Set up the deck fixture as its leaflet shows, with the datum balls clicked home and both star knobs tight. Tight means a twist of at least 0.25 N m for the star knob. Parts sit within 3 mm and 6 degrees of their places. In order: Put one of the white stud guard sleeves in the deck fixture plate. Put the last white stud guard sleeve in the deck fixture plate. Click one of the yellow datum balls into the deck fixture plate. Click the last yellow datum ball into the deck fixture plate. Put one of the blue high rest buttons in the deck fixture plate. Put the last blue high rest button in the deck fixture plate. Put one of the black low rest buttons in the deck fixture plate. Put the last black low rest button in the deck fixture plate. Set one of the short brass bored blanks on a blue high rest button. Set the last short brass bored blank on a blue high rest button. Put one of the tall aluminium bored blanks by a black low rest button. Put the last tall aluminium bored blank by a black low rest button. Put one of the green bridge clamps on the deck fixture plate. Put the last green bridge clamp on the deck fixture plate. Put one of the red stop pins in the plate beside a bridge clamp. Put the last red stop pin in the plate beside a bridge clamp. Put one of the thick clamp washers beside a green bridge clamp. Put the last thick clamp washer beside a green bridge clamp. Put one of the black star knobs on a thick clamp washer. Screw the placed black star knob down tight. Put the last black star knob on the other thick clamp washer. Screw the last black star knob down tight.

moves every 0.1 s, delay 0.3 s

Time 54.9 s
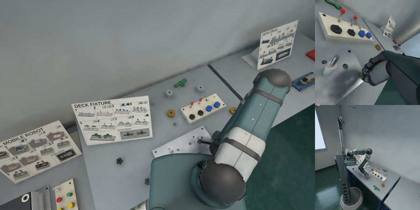C559 R583727322502600504560496580006t515537623i524556625m506558625e590596325 E502558

Rt501510497
Rt501508498i499497499m500495499
Rt500503500i500499500m500498500
Rt500499500i500501500m500501500
Rt500497500i500503500m500504500
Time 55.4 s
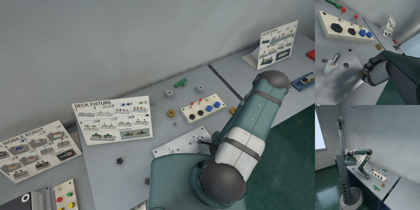C559 R583729322502600504560495580006t515536623i524555624m506558625e591598325 E502558

Rt500495500i500505500m500506500
Rt500491501i501510501m500508501
Rt500490501i500511501m500507500
Rt500491501m500503500
R499501499t500490501i499502500
R499496499
R500489500t500492501
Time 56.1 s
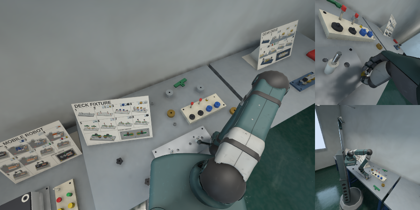C559 R583730322502600503560496580020t515531623i525565625m506566625e591599325 E502558

R500483500t500500501i500499500
R500481500t500504500
R500487500t500505500
hold
Rt500502500
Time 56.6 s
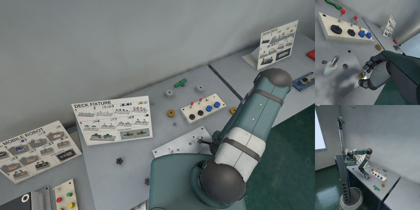C559 R583726321502600503560496580031t515521624i524567625m506567625e590594324 E502558

hold
hold
R501493509500498500500t500498500i500502500m500502500
R502487519500496500500
R502485533500494500500
R503487545500493500500
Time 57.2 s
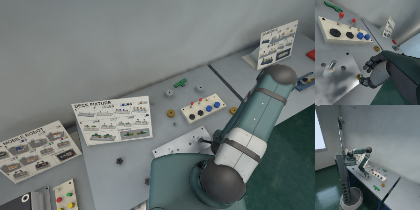C559 R583722321502600503560496580025t515527624i524567625m506567625e589590324 E502558

R504489552500493500500
R504491555501493500500
R503493555501493500500
R503495556500494500500
R503497556500495500500
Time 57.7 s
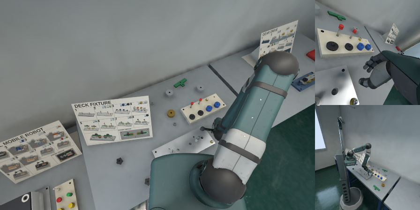C559 R585716340502600503551496586029t515525624i524569625m506569625e580577324 E502558

R503498555501495500500
R503499555501495500500
R503501555501496500500
R504503554501497500500
R503506550501497500500
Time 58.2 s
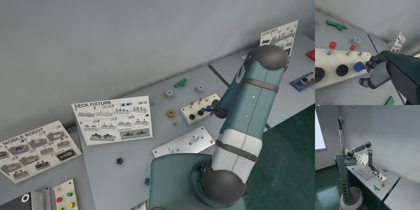C559 R587714370502600504541496591029t515525624i524569625m506569625e572575327 E502558

R502510538
R501511524501498499500
R500507511
R500502503
hold
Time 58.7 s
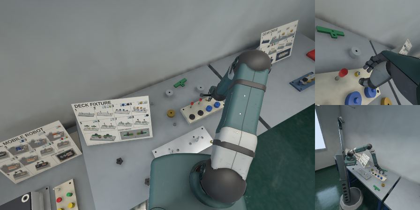C559 R590716396501600504536496593029t515525624i524569625m506569625e569585332 E502558

hold
hold
R500507500
R499514499
R499518500
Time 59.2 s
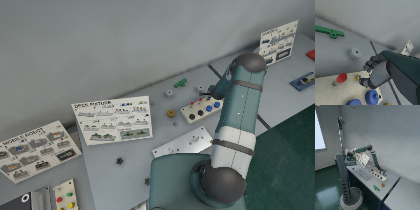C559 R590718399502600505535495594029t515525624i524569625m506569625e569587334 E502558

R499520500t500505500i500495500m500495500
R499516500i500490500m500490500
R500511499t500505500i500496500m500493500
R500505499t500504500i500495500m500495500
Rt500504500m500497500
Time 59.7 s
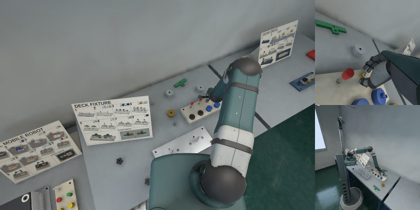C559 R589726399502600505535495594025t515527624i524566625m506567625e570594335 E502558

Rt499504500m500498500
Rt500502500i499499500m500499500
R500503500500500500500t500507498i499498499m500497499
Rt501512496i499495498m500495497
R501503500
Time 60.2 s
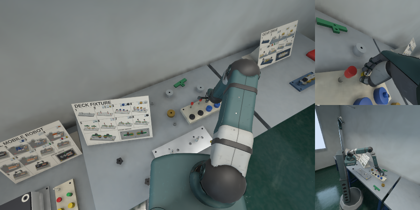C559 R589727399502600505535495594014t515531625i524560625m506560625e570596336 E502558

Rt501509497
R501501501t501511497i499495499m499494498
R500494501t501512496i499494498
R499484499t501513496i499493498m499493498
R495472494
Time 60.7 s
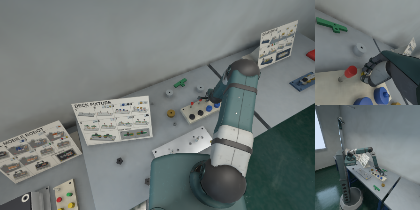C559 R589728399502600505535495594011t516534623i524559625m507560624e570596336 E502558

R490465488500499500500
R481467480500497500500t500511497i498495498
R474473472499496500500t500510497
R469480466499495500500t500509498m500495498
R466486464500495500500i499496499
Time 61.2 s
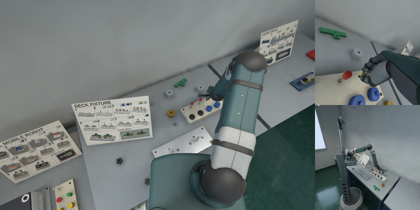C559 R586715396502600505534494594009t516534624i524558625m506559625e568585333 E502558

R465492463500495500500t500509497
R465497464499494500500t500508497m500496498
R466502465499493500500t500507498i500496499
R468507467499494500500t500506498i500497499m501497499
R476511476500495500500t500507498
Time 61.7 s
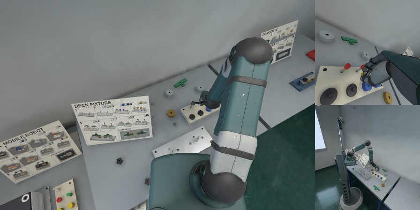C559 R569707377502600506525494597010t515534624i523558625m506559625e560571328 E502558

R486513486500497500500
R493510494m500496498
hold
R499500500
hold
